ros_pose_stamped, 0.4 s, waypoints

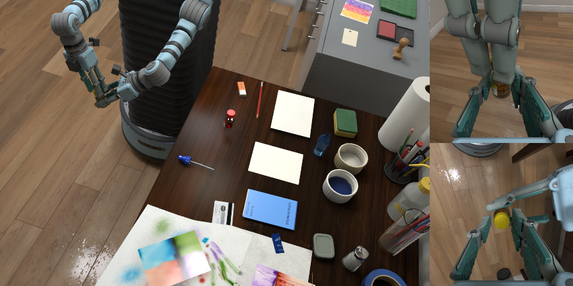R 503 -69 770, 0 26 -97, 14 96 25, 35. L 501 -51 722, 23 -76 -61, -97 -24 -7, 31. Camera 1280 483 1712, -60 -11 -79, -31 95 11
right_pose: {position: {x: 0.5029, y: -0.0686, z: 0.7701}, orientation: {x: -0.068, y: -0.989, z: -0.129, w: 0.006}}
right_gripper: {position: 0.0349}
left_pose: {position: {x: 0.5014, y: -0.0513, z: 0.7221}, orientation: {x: 0.696, y: -0.565, z: 0.366, w: 0.250}}
left_gripper: {position: 0.0315}

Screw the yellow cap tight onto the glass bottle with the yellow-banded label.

right_pose: {position: {x: 0.5030, y: -0.0683, z: 0.7701}, orientation: {x: -0.070, y: -0.989, z: -0.129, w: 0.007}}
right_gripper: {position: 0.0000}
left_pose: {position: {x: 0.5015, y: -0.0516, z: 0.7232}, orientation: {x: 0.696, y: -0.565, z: 0.366, w: 0.250}}
left_gripper: {position: 0.0220}
